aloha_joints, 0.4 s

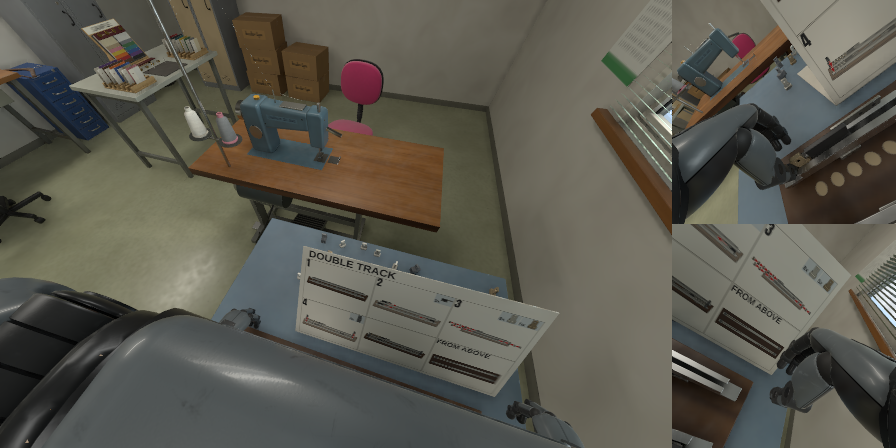R joints -29 116 -69 133 -68 -50 157, 155 -355 129, 0 0 -100, 100 -9 0, 29, tips 17 24 123, 26 69 125, 6 70 124, -13 40 66. L joints -7 91 -90 123 -62 -51 137, 167 292 47, 1 -1 -100, -100 1 -1, 30, tips 16 -23 123, 26 -70 125, 6 -70 124, -13 -40 66. Torso joints 739. Base. Camera 120 21 744, 56 17 -81, 29 -96 0
[-0.114, 1.589, -1.566, 2.147, -1.090, -0.883, 2.391, 0.31, 0.016, -0.023, 0.123, 0.026, -0.070, 0.125, 0.006, -0.070, 0.124, -0.013, -0.040, 0.066, -0.514, 2.017, -1.197, 2.329, -1.193, -0.869, 2.733, 0.31, 0.017, 0.024, 0.123, 0.026, 0.069, 0.125, 0.006, 0.070, 0.124, -0.013, 0.040, 0.066, 0.739, 0.000, 0.000, 0.000]

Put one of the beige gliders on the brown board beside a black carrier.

[-0.117, 1.600, -1.566, 2.162, -1.090, -0.887, 2.388, 0.31, 0.017, -0.024, 0.124, 0.025, -0.069, 0.125, 0.006, -0.070, 0.124, -0.013, -0.040, 0.066, -0.513, 2.017, -1.197, 2.328, -1.194, -0.869, 2.734, 0.31, 0.017, 0.024, 0.123, 0.025, 0.069, 0.125, 0.006, 0.070, 0.124, -0.013, 0.040, 0.066, 0.739, 0.000, 0.000, 0.000]
